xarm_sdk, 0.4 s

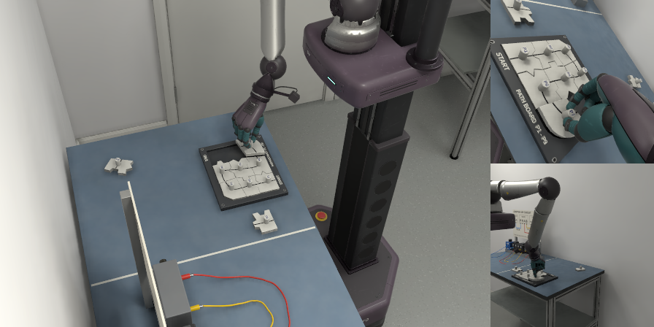R 276 -112 52, -1 -1 -100, 91 40 -1, 1, tips 14 37 124, 19 63 124, 7 43 74, -10 40 66, -21 39 60. Camera 854 1058 1378, -29 -61 -74, -90 43 0
arm.set_servo_cartesian([276.4, -112.3, 52.1, -179.3, 0.0, 113.9])
arm.set_gripper_position(7)
arm.move_thumb(14.0, 37.2, 123.6)
arm.move_index(18.8, 62.8, 124.3)
arm.move_middle(6.7, 43.1, 73.9)
arm.move_ring(-9.9, 40.3, 66.2)
arm.move_little(-20.9, 39.2, 59.5)

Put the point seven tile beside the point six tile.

arm.set_servo_cartesian([277.1, -111.7, 41.3, -179.5, 0.5, 114.1])
arm.set_gripper_position(3)
arm.move_thumb(15.1, 41.2, 122.4)
arm.move_index(18.1, 59.8, 123.5)
arm.move_middle(6.7, 43.1, 74.1)
arm.move_ring(-10.6, 40.4, 65.8)
arm.move_little(-21.3, 39.2, 59.5)
